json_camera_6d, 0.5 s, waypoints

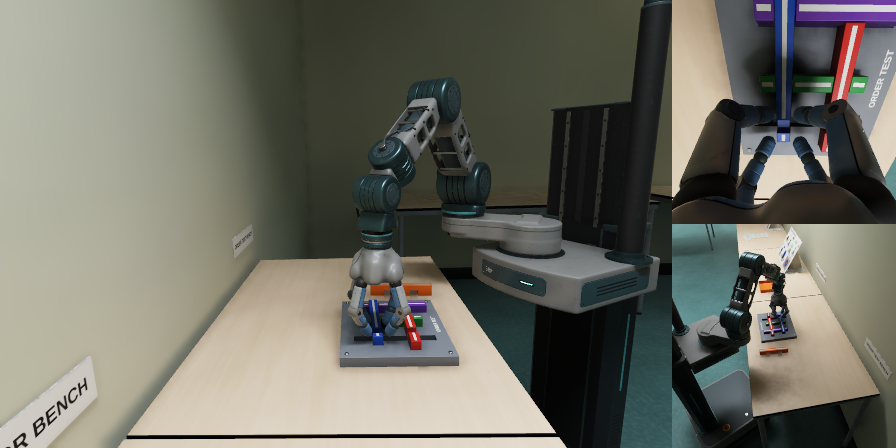R 83 198 804, 3 98 20, 69 13 -71, 44, tips 0 -31 157, 30 0 157, 0 32 157, -31 0 157. Base. Camera 409, -3 -98 -20
{"arm": {"position": [0.083, 0.198, 0.804], "rotation": [0.724, -0.157, 0.672, 0.689, 0.129, -0.713], "gripper": 0.044, "thumb": [0.000, -0.031, 0.157], "index": [0.030, 0.000, 0.157], "middle": [0.000, 0.032, 0.157], "ring": [-0.031, 0.000, 0.157]}, "base": [0.000, 0.000, 0.000]}

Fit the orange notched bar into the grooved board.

{"arm": {"position": [0.082, 0.172, 0.799], "rotation": [0.724, -0.158, 0.672, 0.690, 0.129, -0.713], "gripper": 0.100, "thumb": [0.000, -0.060, 0.157], "index": [0.060, 0.000, 0.157], "middle": [0.000, 0.060, 0.157], "ring": [-0.060, 0.000, 0.157]}, "base": [0.000, 0.000, 0.000]}
